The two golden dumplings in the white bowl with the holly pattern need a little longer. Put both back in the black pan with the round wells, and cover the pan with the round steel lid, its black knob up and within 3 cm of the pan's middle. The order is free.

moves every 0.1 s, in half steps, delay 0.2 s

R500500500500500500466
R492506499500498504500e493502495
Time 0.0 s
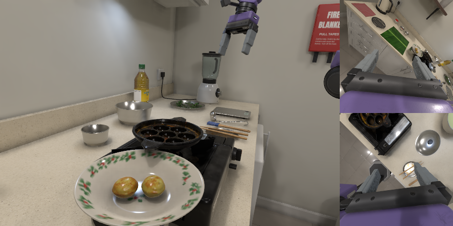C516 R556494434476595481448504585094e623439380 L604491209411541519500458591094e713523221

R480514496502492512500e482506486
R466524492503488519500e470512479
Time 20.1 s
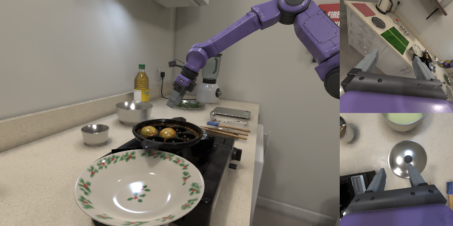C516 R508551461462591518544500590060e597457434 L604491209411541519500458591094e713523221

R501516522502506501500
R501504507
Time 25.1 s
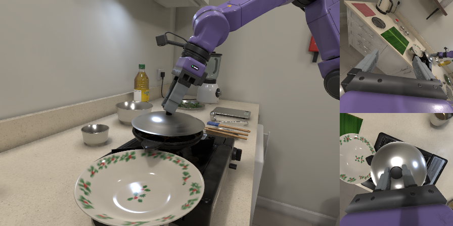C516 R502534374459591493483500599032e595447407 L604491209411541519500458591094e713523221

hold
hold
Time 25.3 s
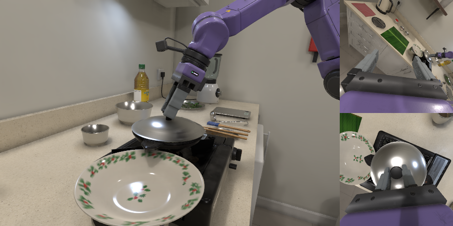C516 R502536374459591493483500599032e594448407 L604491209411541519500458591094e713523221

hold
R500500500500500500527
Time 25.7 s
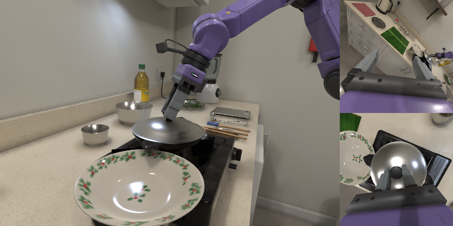C516 R502536374459591493483500599053e594448407 L604491209411541519500458591094e713523221

hold
R499484502500502500534
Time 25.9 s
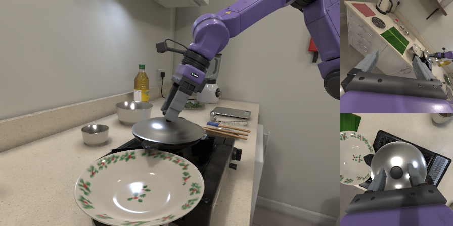C516 R502536374459591493483500599059e594448407 L604491209411541519500458591094e713523221

R498458504500506500500
R493436527500512500500
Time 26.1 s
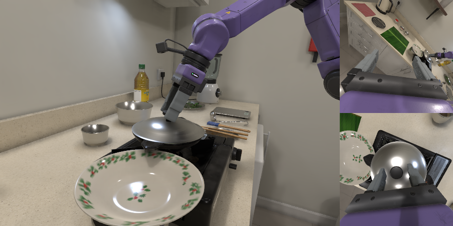C516 R502536375459591493483500599089e594448407 L604491209411541519500458591094e713523221

R484430563500518500500
R475440596500520500500e515496526
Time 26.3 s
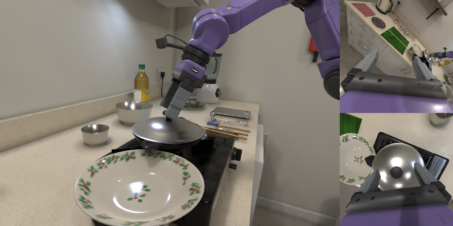C516 R502530376458591494486500599093e596447408 L604491209411541519500458591094e713523221

R468456617500522500500
R469472613500520500500
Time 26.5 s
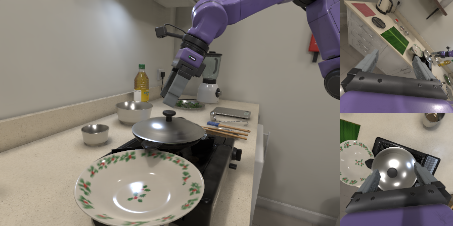C516 R500524383458591496493500600093e598446410 L605491209411541519500458591094e713523221

R474482593500516500500
R483488560500510500500
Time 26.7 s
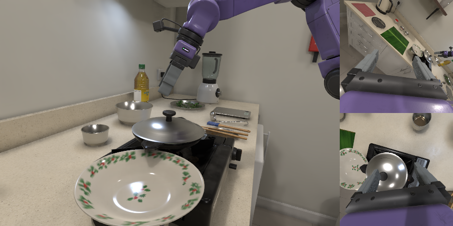C516 R497521394458591499499501600093e598447413 L604491209411541519500458591094e713523221

hold
R499496508
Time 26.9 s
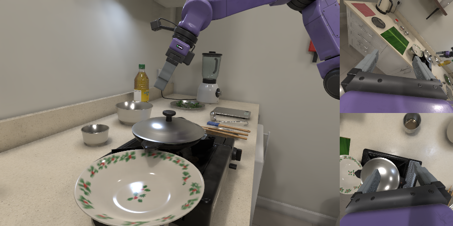C516 R495520401458591500503501600093e598448416 L604491209411541519500458591094e713523221

hold
hold
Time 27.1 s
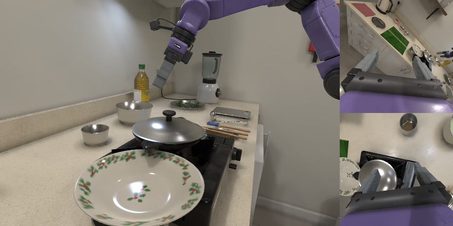C516 R495520402458591501503501600093e598448416 L604491209411541519500458591094e713523221

hold
hold
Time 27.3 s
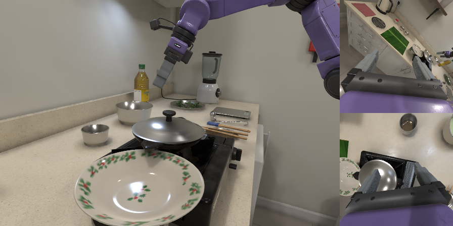C516 R495520402458591501503501600093e598448416 L604491209411541519500458591094e713523221

hold
hold
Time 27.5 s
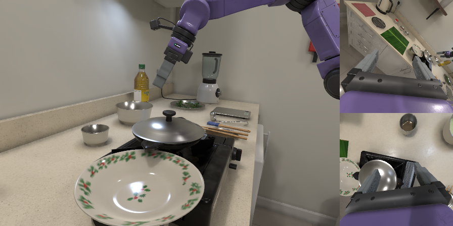C516 R495520402458591501503501600093e598448416 L604491209411541519500458591094e713523221

R500500500
hold
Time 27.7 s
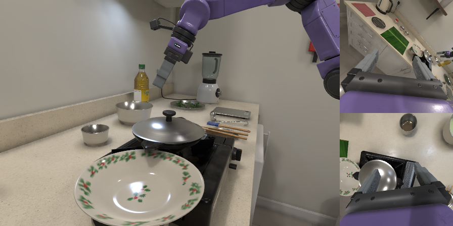C516 R495520402458591501503501600093e598448416 L604491209411541519500458591094e713523221

hold
hold
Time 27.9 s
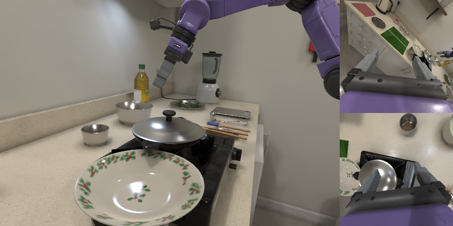C516 R495520402458591501503501600093e598448416 L604491209411541519500458591094e713523221

done
